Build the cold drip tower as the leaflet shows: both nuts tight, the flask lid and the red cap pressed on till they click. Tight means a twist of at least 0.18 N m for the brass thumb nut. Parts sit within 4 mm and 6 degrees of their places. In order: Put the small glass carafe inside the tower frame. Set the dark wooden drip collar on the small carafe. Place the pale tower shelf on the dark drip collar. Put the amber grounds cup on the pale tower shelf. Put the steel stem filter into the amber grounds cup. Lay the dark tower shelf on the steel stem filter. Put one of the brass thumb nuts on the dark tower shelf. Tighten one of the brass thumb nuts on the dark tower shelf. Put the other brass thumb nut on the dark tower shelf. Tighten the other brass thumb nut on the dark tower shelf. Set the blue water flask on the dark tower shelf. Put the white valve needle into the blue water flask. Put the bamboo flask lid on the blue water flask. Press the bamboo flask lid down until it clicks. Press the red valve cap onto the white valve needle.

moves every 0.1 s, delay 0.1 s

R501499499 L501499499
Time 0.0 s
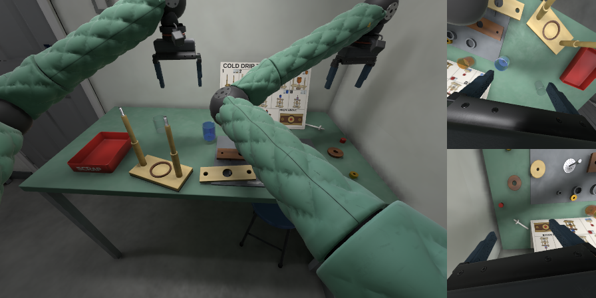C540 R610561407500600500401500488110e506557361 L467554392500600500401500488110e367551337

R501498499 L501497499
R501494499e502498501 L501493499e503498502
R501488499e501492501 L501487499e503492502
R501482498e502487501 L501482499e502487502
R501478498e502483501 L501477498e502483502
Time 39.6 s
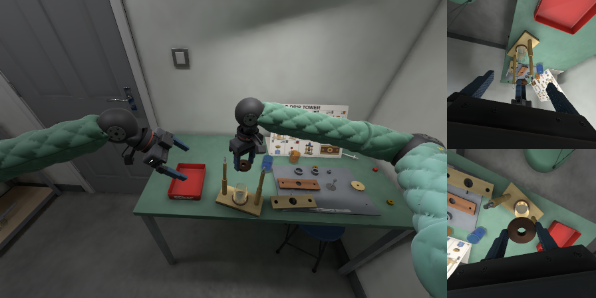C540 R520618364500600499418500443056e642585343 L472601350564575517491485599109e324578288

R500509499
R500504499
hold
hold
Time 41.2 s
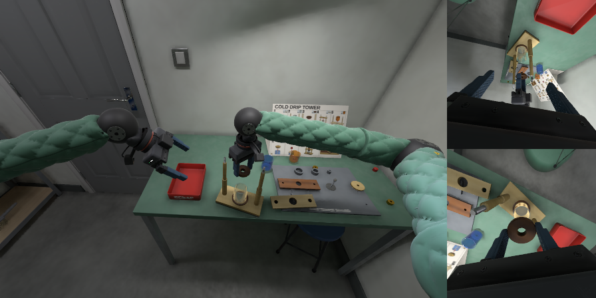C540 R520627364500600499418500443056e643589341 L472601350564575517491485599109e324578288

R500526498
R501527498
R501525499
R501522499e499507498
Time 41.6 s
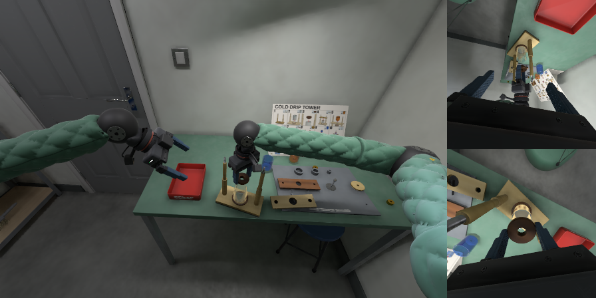C540 R520638364500600500418500443056e643594339 L472601350564575517491485599109e324578288

R500518499e498506499
R500512500
R501508499
R501504499
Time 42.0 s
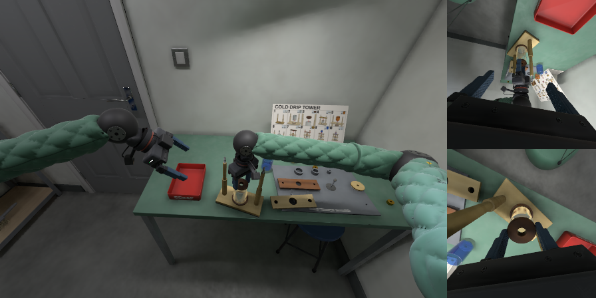C540 R520646364500600500418500443056e643597338 L472601350564575517491485599109e324578288

hold
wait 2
R500499499
R500500499
R500502499
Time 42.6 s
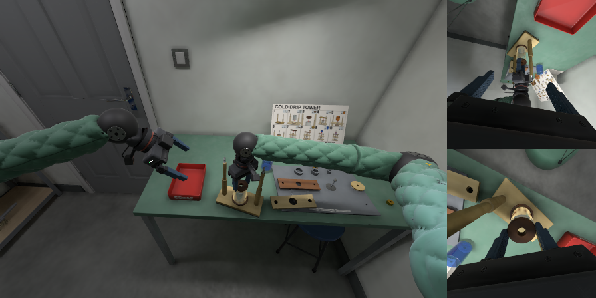C540 R520648364500600500418500443056e643598338 L472601350564575517491485599109e324578288

R500502499
R500502499
R500502499
R500502499
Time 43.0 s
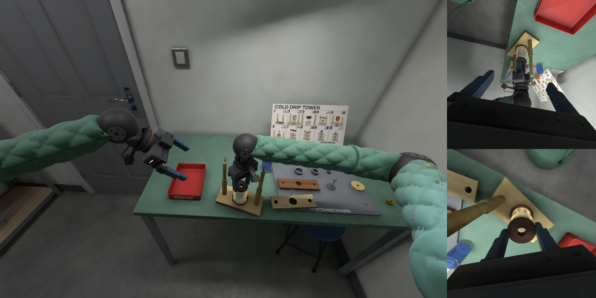C540 R520649364500600500418500443056e643598338 L472601350564575517491485599109e324578288

R500502499
R501501499
R501501499
hold
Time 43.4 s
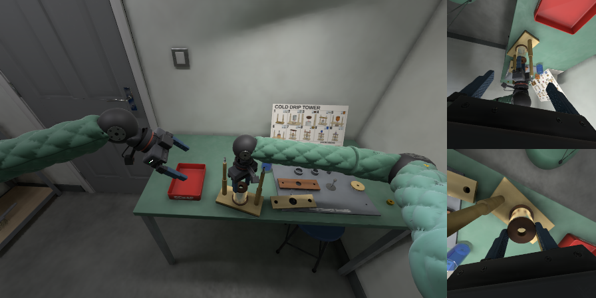C540 R520651364500600500418500443056e643599338 L472601350564575517491485599109e324578288

R500501499
hold
R501501499
hold
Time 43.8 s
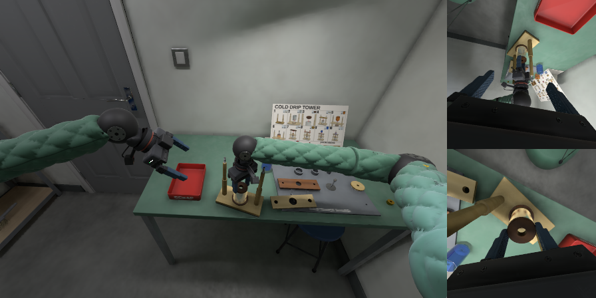C540 R520651364500600500418500443056e643599337 L472601350564575517491485599109e324578288

R501501499
R500502499
R500503499
R501504499
R501499499
hold
